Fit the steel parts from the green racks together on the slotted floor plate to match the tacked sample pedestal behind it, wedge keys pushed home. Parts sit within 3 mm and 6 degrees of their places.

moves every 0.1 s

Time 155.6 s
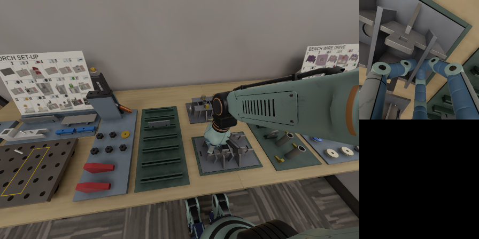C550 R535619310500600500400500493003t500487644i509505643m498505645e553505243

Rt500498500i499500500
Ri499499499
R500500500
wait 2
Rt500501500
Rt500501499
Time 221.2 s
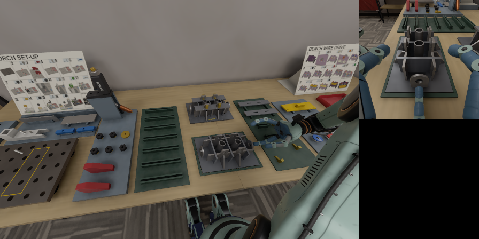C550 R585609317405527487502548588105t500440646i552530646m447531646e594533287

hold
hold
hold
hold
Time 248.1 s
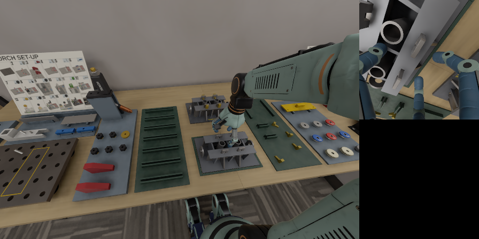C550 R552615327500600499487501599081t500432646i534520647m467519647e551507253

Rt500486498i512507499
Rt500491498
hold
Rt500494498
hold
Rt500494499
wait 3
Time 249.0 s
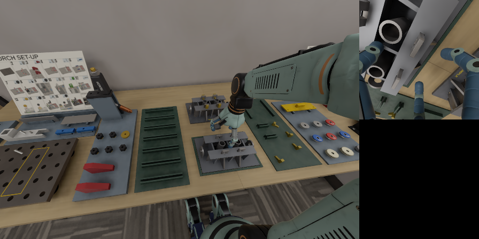C550 R552615327500600500487501599094t500430647i542524646m459524647e551507253

hold
Rt500494499
hold
hold
hold
hold
hold
hold
hold
hold
Rt500495499
hold
hold
hold
Rt500494499
hold
hold
hold
hold
Rt500494498
hold
hold
hold
hold
hold
hold
hold
hold
hold
hold
hold
Rt500494499
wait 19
Rt500494498
hold
hold
hold
hold
hold
hold
Rt500494499
hold
hold
hold
Rt500495499
hold
hold
hold
hold
hold
hold
hold
hold
hold
hold
hold
hold
hold
hold
hold
hold
Rt500495499
hold
hold
hold
hold
hold
hold
hold
hold
hold
hold
hold
hold
hold
hold
Rt500496499
hold
hold
hold
hold
hold
hold
hold
hold
hold
hold
hold
hold
hold
Rt500496500
hold
R500499498
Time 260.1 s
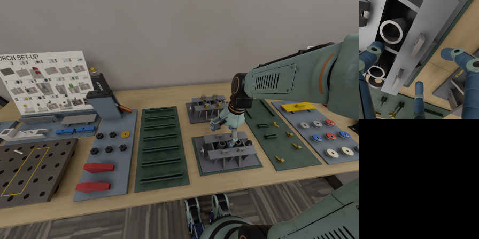C550 R552615327500600499487501599094t500430647i542524646m459524647e551507253

R500498498
R500496499t500495499
R500493499
R500491499t500495498
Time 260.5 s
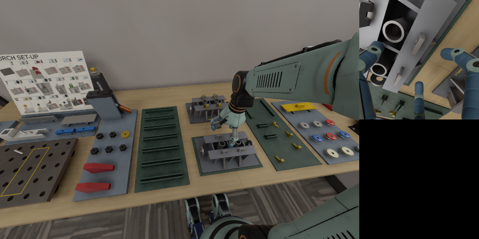C550 R552612326500600500487500599095t500428647i542524646m459524647e551506252

R500491499t500495498
R500494500t500506500
Rt500512501
Rt500515501
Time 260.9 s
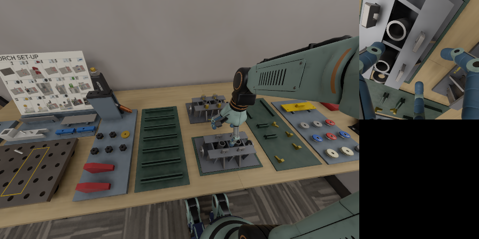C550 R552610326500600500487500599091t500434647i542524646m459524647e551506250

Rt500513500
Rt500511500
Rt500510500
Rt500508500
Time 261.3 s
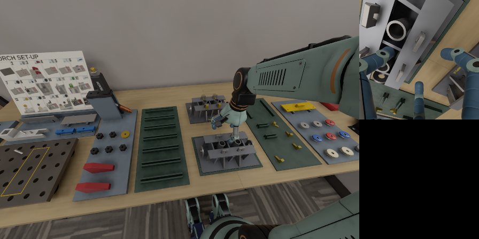C550 R552610326500600500487500599081t500449647i542524646m459524647e551506250

hold
R500498500t500505500i495497500m505497500
R500488500t500512500i490494500m510494500
R502478500t500512500i490494500m510494500
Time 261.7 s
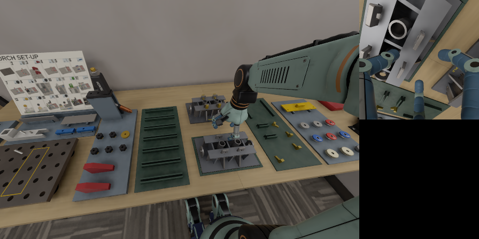C550 R552607326500600500487500599066t500458647i536520646m465520647e551506249

R507475499500504500500t500512500i490494500m511494500
R513479498500509500500t500512500i490494500m511494500
R520485497500514500500t500512500i490494500m511494500
R525492497500517500500t500512500i490494500m507496500
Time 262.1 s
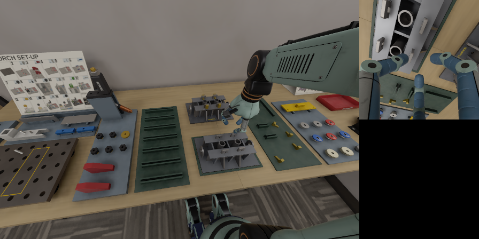C550 R559599326500600500502500600038t500473647i524514647m477513647e551505245

R527496496500518500500t500506500i496498500m505497500
R527499496500518499500t500504500i496498500m503498500
R527502496500518499500t500503499i496498499m505497498
R527503496500518500500t500507497i491495496m510494495
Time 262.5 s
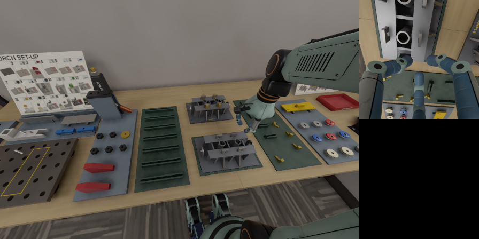C550 R571599324500600500530500596026t500479646i519511646m482510646e550505245

R528504496500518500500t500501500i498499500m501499500
R528505496500518499500t500498501m498501501
R528506496500519499500i503502502
R527506496500518499500
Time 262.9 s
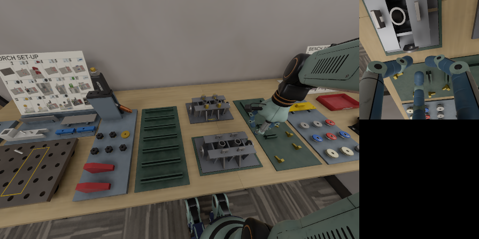C550 R583601322500600500555500583025t500479647i518510646m483510646e550506248

R527507497500518499500
R527507497500518499500
R527507496500519500500
R527507496500518500500
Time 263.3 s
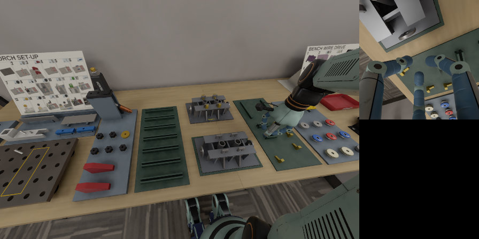C550 R595604321499600500576500565026t500479647i518510646m482510646e552507253

R528508496500518499500
R527509496500518499500
R527509496500518499500
R527509496500518500500
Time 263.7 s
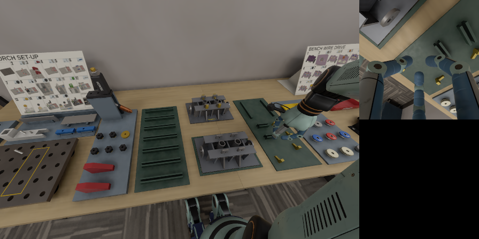C550 R607608319500600500591500542026t500479647i518510646m482510646e556508258

R527509496500519500500
R528509496500519499500
R527509496500518499500
R527510496500518499500
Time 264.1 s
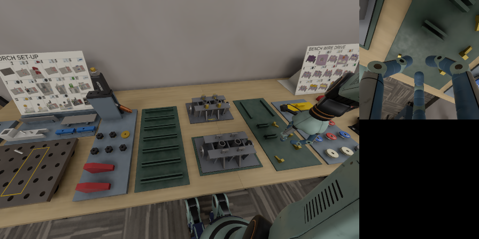C550 R619612318500600500599500514026t500479647i518510646m482510646e562510263

R527510496500518499500
R527510496500518500500
R527510497500518500500
R527511496500518499500
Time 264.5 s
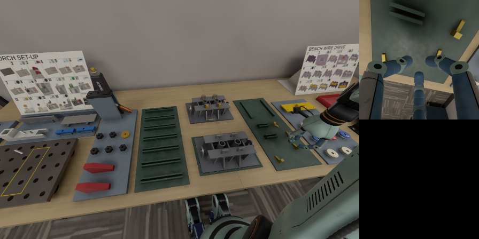C550 R631616316499600500599501486026t500479647i518510646m482510646e570513268

R526510496500517499500
R524509497500516499500
R520508497500513499500
R513506498500509500500
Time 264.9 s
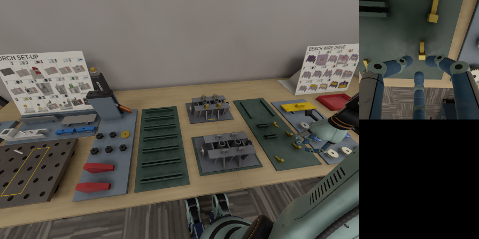C550 R640620315500600500594500465026t500479647i518510646m482510646e577516271

R506502499
R502501499500501499500
R500500500
hold
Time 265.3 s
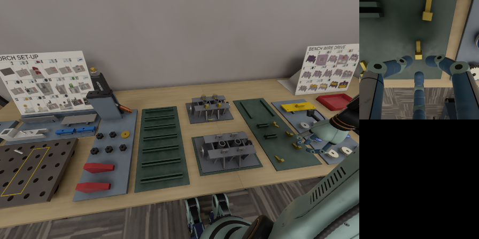C550 R641621315500600500593499463026t500479647i518510646m482510646e579516271

hold
hold
R499508500501499501500
R499516500501498501500t500501500
R500518500t500505498i495497498m505497498
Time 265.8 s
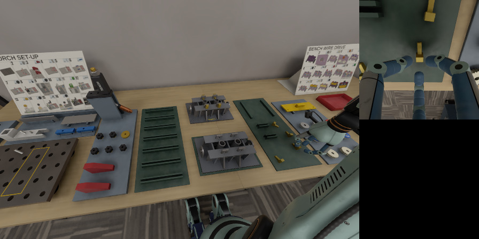C550 R641624315500600500593501464026t500479647i518510646m482510646e580517272

R500516500t500501500i500500501m500500501
R500509500t500504498i495497498m505497498
Rt500499501i501501501m499501501
R500500500
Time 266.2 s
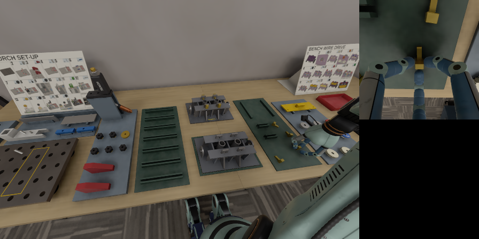C550 R641628315500600500593501464018t500482645i515509646m485508645e581518274

Rt500502501i498499501m502499501
Rt500504500
Rt500505500i496497500m504498500
Rt500505500i496497500m504497500
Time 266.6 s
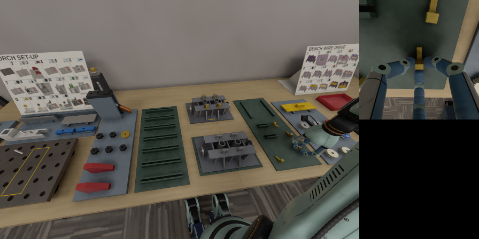C550 R641628315500600500593501464015t500485647i514508647m487508647e581518274

Rt500499500i500499500m504497500
Ri500500499m504497500
Rm505497500
Rm505498500
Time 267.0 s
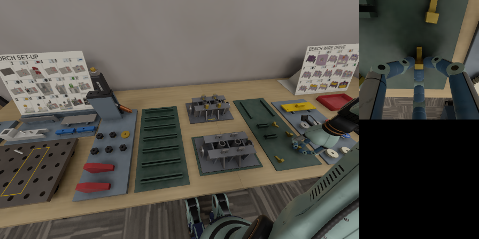C550 R641628315500600500593501464012t500483647i514508647m492504647e581518274

Rm505498500
Rt500503499i497498499m503498498
Rt500508496i491494495m508495494
hold
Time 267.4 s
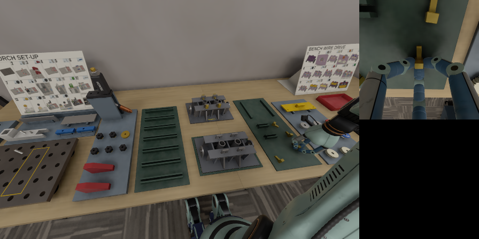C550 R641628315500600500593501464007t500485646i513508646m496502645e581518274

Rt500508497i490494495m508496495
Rt500508497i490494495m508496495
R499498500
R498489501t500508496i490493494m508495494
